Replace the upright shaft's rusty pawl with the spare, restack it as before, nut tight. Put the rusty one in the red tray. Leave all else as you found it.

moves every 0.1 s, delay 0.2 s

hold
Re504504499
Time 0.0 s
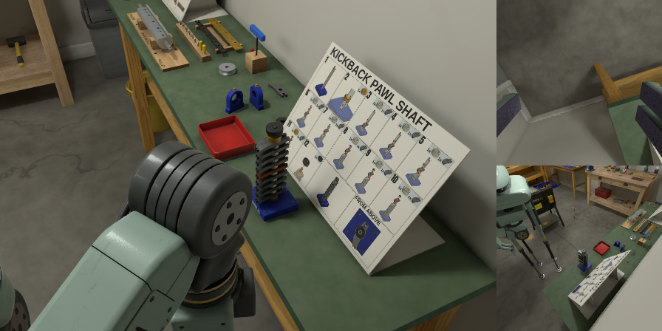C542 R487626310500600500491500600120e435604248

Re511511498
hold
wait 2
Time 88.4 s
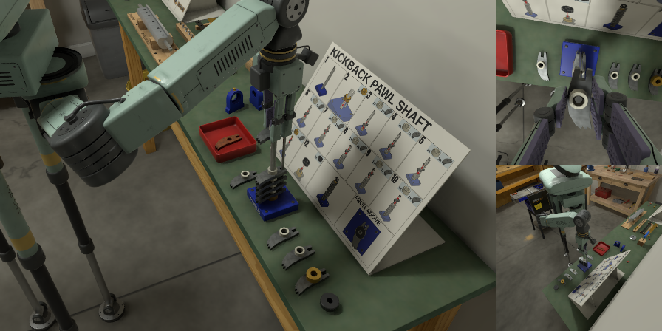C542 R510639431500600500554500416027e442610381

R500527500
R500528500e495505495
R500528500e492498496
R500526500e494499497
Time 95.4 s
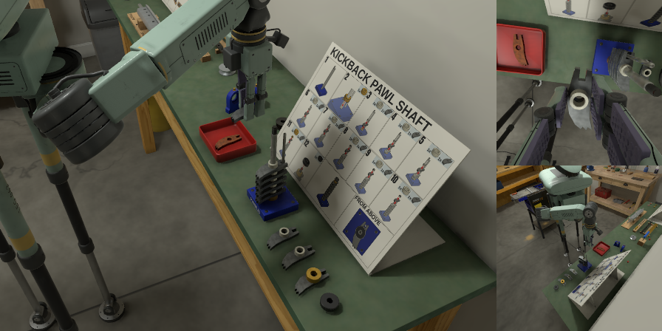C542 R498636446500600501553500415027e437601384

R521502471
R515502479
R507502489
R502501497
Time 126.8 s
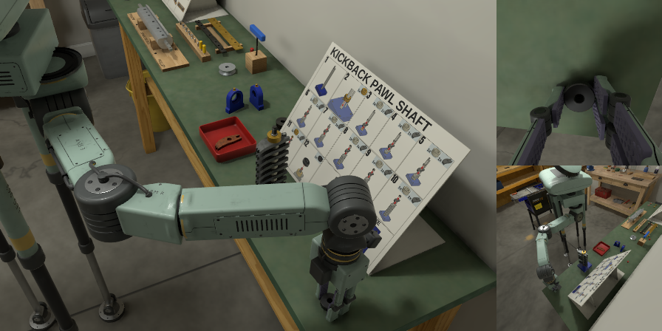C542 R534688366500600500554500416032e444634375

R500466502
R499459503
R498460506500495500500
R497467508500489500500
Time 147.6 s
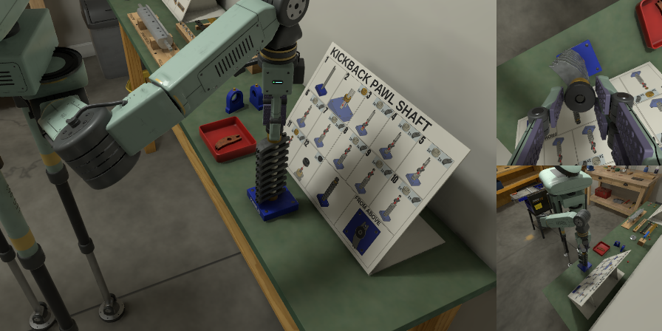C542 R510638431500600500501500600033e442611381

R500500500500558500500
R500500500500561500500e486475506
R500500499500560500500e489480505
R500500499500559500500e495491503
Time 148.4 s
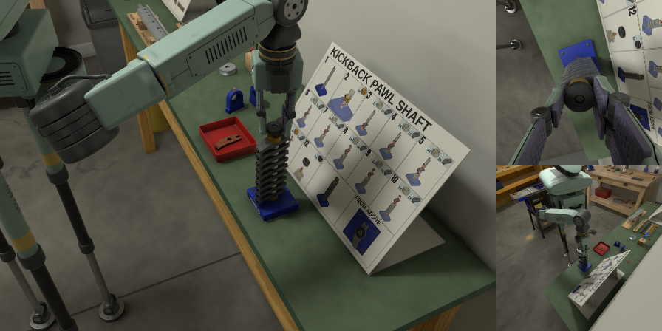C542 R510638431500600500600500499032e436601383

R500500499500560501500e500500500
R500500499500560500500e499499500
R500500499500560500500e501503499
R500500499501560501500e499499500
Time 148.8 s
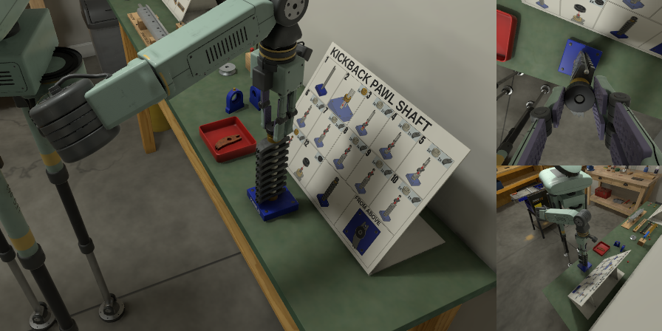C542 R510638431500600500562500422032e437601383

R500500499500560500500e499500500
R499500499500560500500e501504498
R499500499500559500500e499499500
R499500499500560501500e500499500
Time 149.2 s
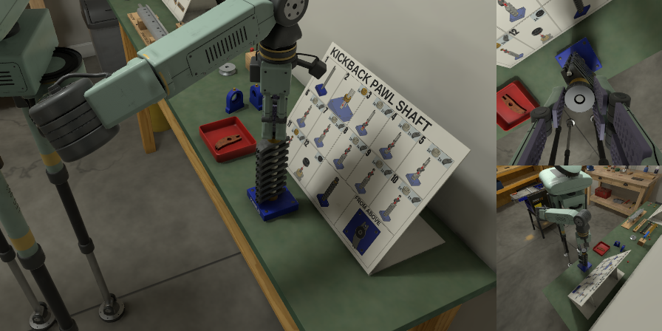C542 R510638431500600500478500402032e436601383

R499500499501561501500e501502499
R499500499500560500500e499500500
R499500499500559500500e500501500
R499500499500557500514e498498500
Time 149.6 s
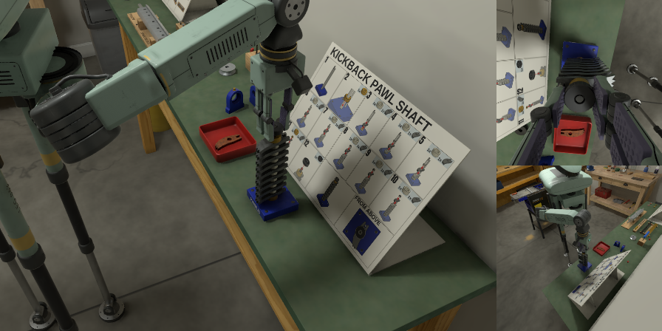C542 R510638431500600500410500456032e437601383

R499500499500538500512
R499500500500516500500
hold
hold
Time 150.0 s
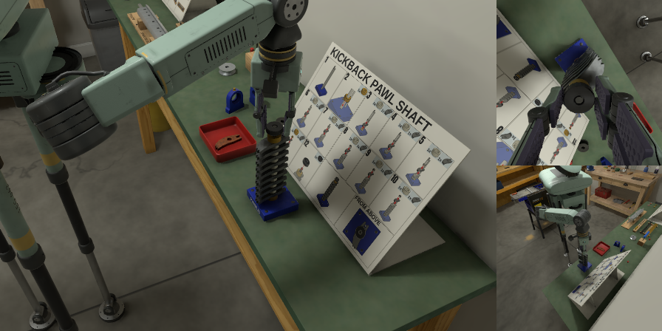C542 R510638431500600500402500521039e436600383

hold
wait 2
R500500500500475500500
R500500500500450500500
R501500499500442500500
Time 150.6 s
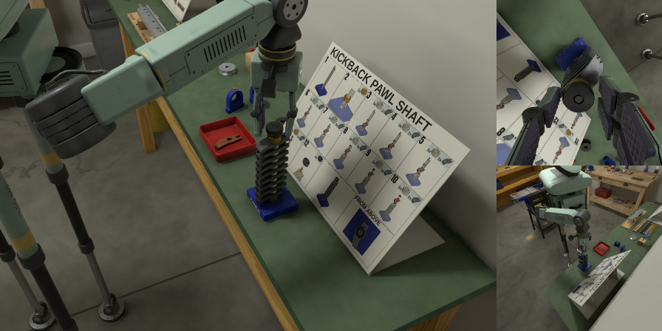C542 R510638431500600500403500522044e436599384

R500500500500442500500
R500500500500440500500e508513498
R500501500499440500500e505508499
R500500500499440500500e500500500
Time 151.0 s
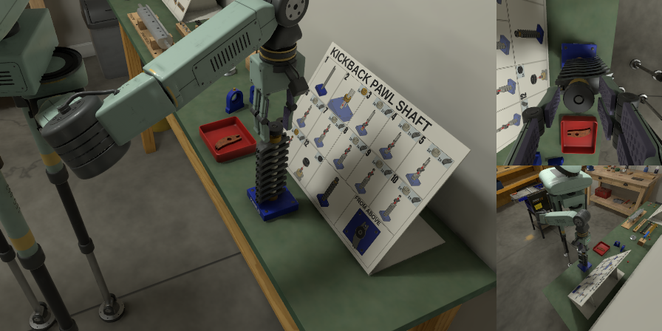C542 R510638431500600501416500445044e440608381

R500500501500439500500e501502500
R500500500500441500500e500500500
R500500500500440500500e501501500
R500500500500440500500e500500500
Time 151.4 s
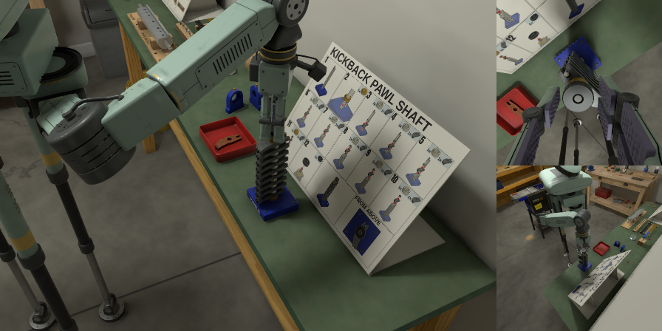C542 R510638431500600500490500400044e441609381

R500500500500441500500e498498500
R500500500500440500500e500500500
R500500500500440500500e498498500
R500500500500440500500e500500500
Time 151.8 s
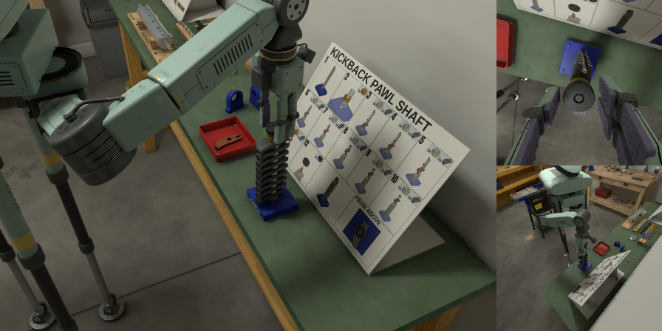C542 R510638431500600500571500430044e441609381

R500500500500440500500e499499500
R500500500500439500500e502504499
R500500500500440500500e500501499
R500500500500441500500e499499500
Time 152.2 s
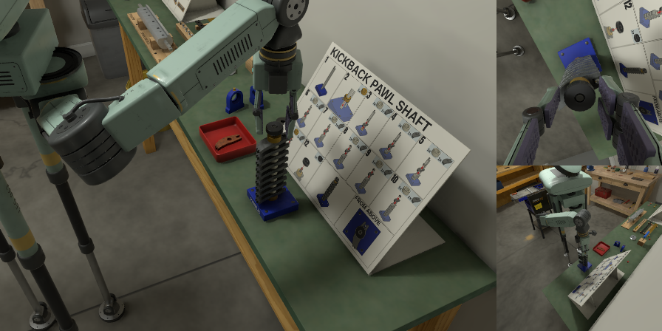C542 R510638431500600500599500512044e441609381

R500500500500440500500e499500500
R500500500500440500500e498498500
R500500500500443500484e500500500
R500500500500463500500
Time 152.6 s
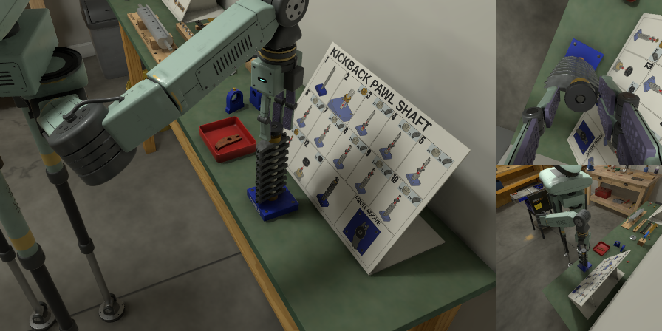C542 R510638431500600500553500585044e441610381

R501500500500488500500
R500500500500521500500
R500500500500547500500
R500500500500559500500e487478504
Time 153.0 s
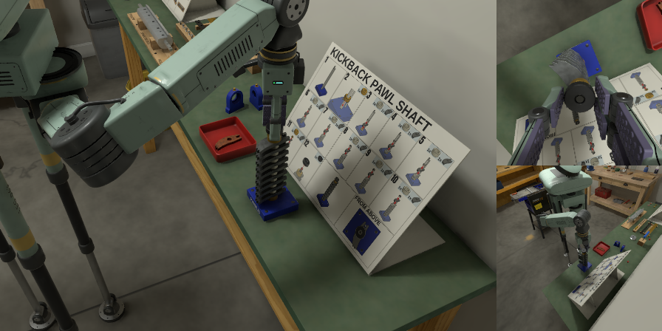C542 R510638431500600500501500600032e442610381

R500500500500560500500
R500500500500560500500e493488503
R500500500500560500500e497495501
R500500499500560500500e499498501
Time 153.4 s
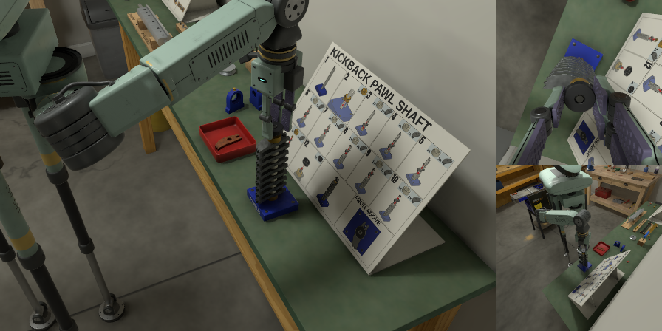C542 R510638431500600500571500570032e437602383

R500500499500559500500e500500500
R500500499500561500500e499499500
R500500499500559500500e500500500
R500500499500559500500e500500500
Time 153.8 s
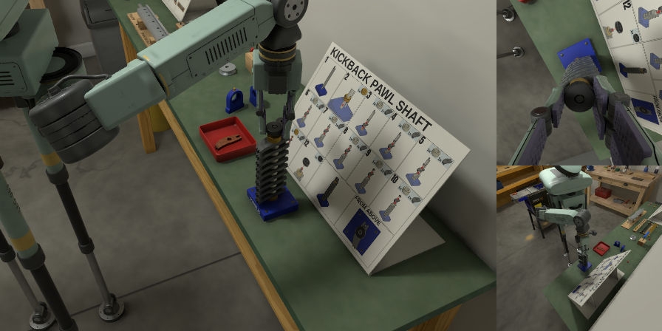C542 R510638431500600500599500488032e436601383

R500500499500560500500e500500500
R500500499500560500500e501502499
R500500499501559500500e500500500
R500500499501560500500e499498501
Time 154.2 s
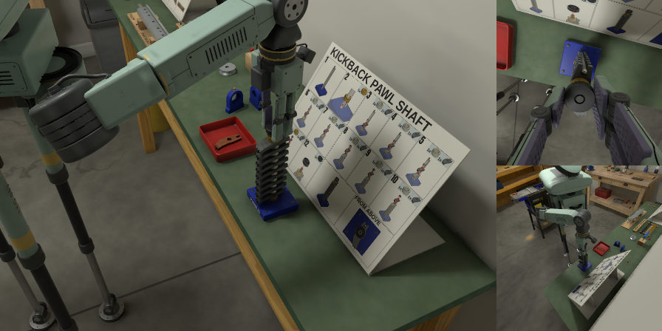C542 R510638431500600500552500415032e436601383

R500500499500560501500e501503499
R500500499500560501500e500500500
R499500499500560500500e499499500
R499500499500561500500e500503498
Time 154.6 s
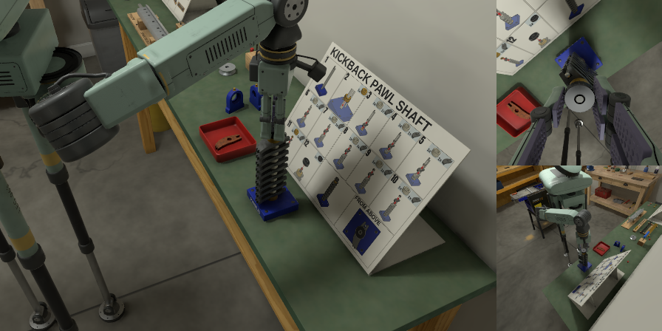C542 R510639431500600500467500406032e437601383

R499500499500559500500e499499500
R499500499500559500500e499499500
R499500499500556500514
R499500499501537500512e496493502
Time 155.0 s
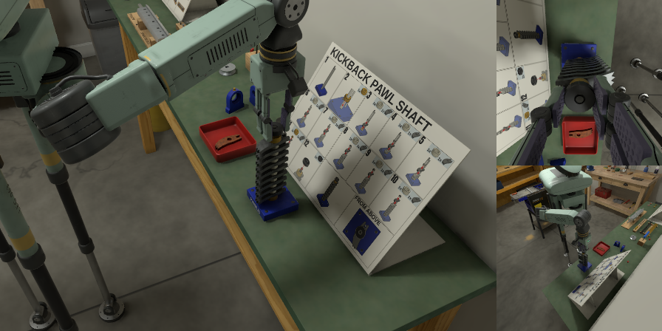C542 R510639431500600500406500467032e436601383

R499500500501516500500
hold
hold
hold
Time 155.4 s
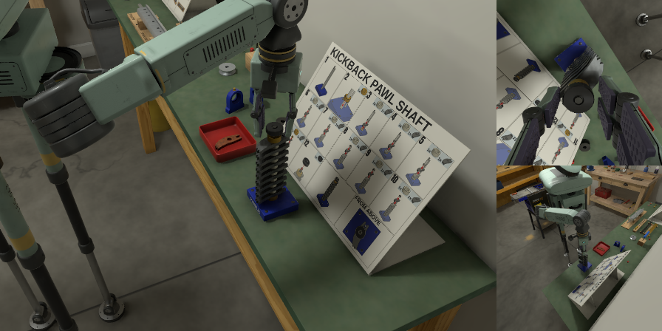C542 R510639431500600501403500522044e435599384

hold
hold
R500500500499478500500
R500500500499456500500
R501500500500447500500
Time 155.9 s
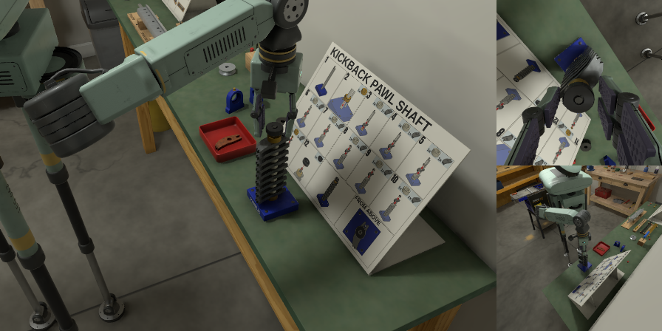C542 R510639431500600500402500519044e435599384

R501500500500446500500
R500500500500447500500
R499500500500448500500e507513498
R500500500500448500500e503507499
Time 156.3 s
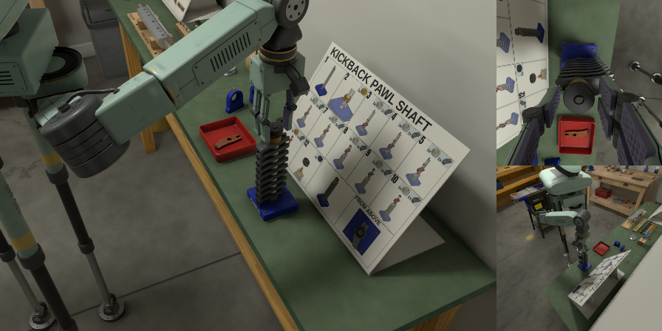C542 R510639431500600500417500444044e439606382

R500500500500447500500e500500500
R500500500500447500500e500500500
R500500500500446500500e499499500
R500500501500446500500e501501500
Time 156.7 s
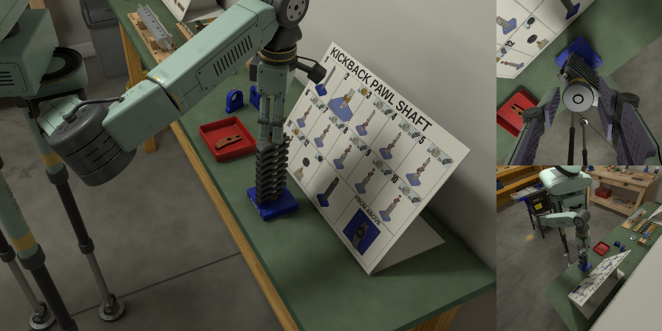C542 R510638431500600500482500402044e441610381

R500500500500451499478e500501499
R500500500500468499500
R500500500500487500500
R500500500500498500500
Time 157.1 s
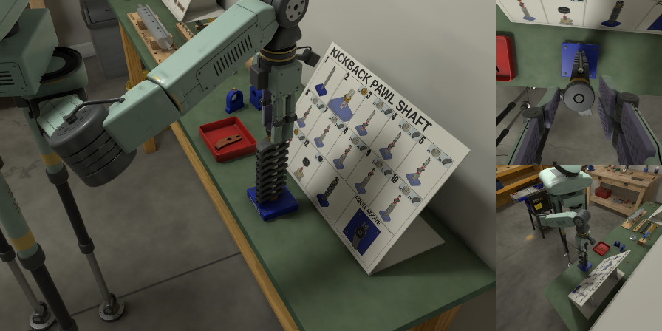C542 R510639431500600500553500415043e441610381

R500500500500506500500
R501500499500521500500
R501500499500537500500
R501500499500544500500
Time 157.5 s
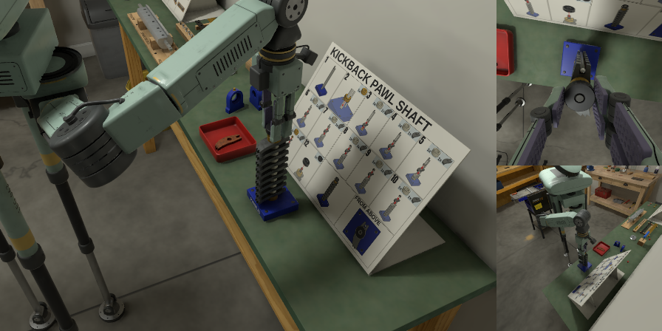C542 R510639431500600500552500414032e441610381

R501500499500547500500
R501500499500546500500
R501500499500546500500e496492503
R500500499500545501500e498496502
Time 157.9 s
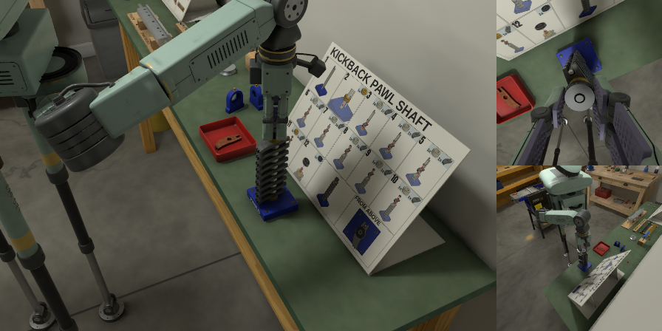C542 R510639431500600500491500400031e438604382

R500500499500541501500e500499500
R500500498500537500500e501502499
R500500498500532500500
R500500498500527500500
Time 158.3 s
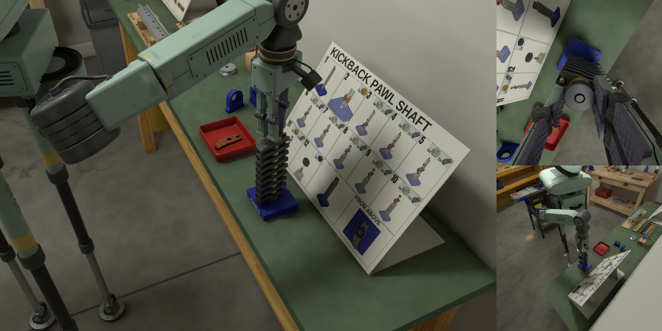C542 R510639431500600500434500425031e437601383

R500500498500523500500e499499500
R500500498500519500500e504508497
R499500499500516500500
R499500499500511500500
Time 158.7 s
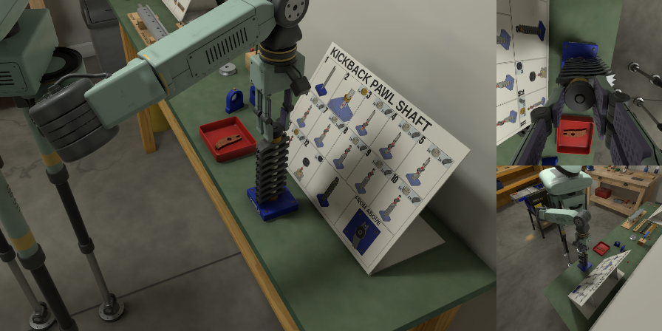C542 R510639431500600500412500452032e436601383

hold
hold
R499500499500502500529
hold
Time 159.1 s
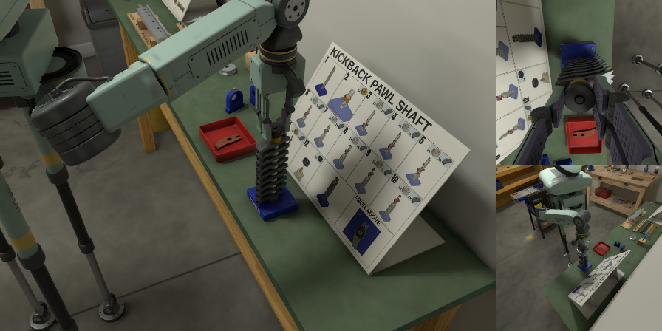C542 R510639431500600500407500462031e437602383

hold
hold
hold
hold
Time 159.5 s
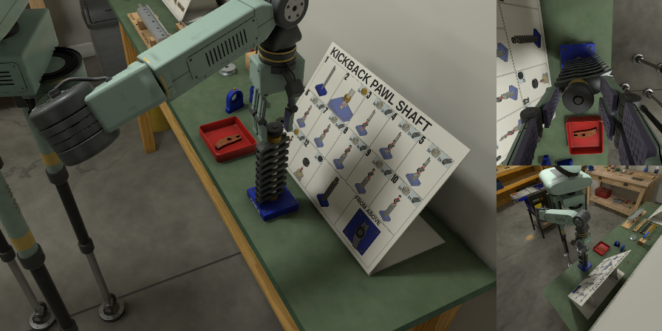C542 R510639431500600500407500463051e437602383

R500498500500500500540
R500491500500500500540
R499483500500500500540
R493477498500500500540
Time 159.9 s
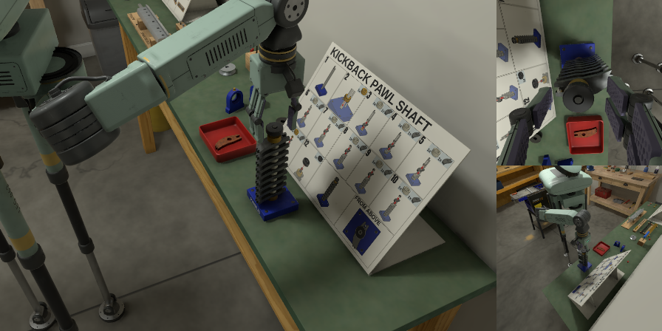C542 R510638431500600500407500464064e437601383

R485477494500500500540e494501496
R472483487500500500537e487512486
R463492482e476514481
R459495481e471514481
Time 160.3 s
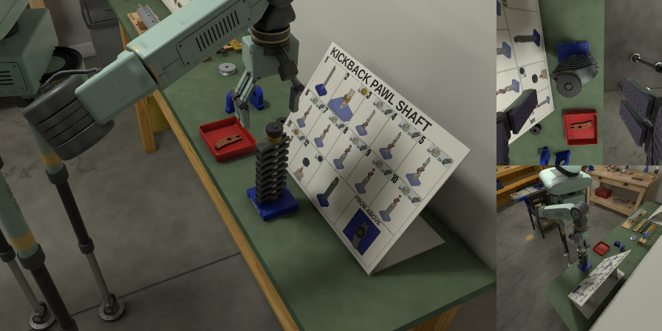C542 R505629429501600500407501464096e435599383

R461496483e472512484
R469498486
R479499490
R490499495
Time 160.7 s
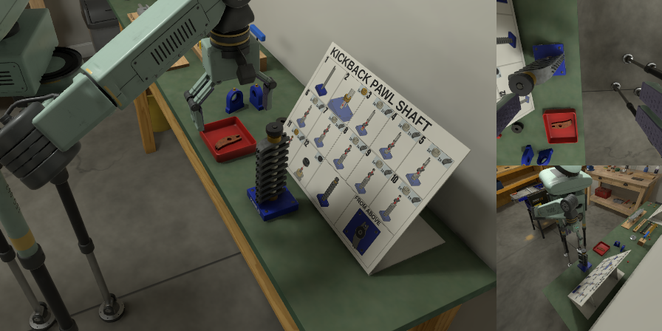C542 R489626421501600500407501464120e423605375

R497500499
hold
hold
hold
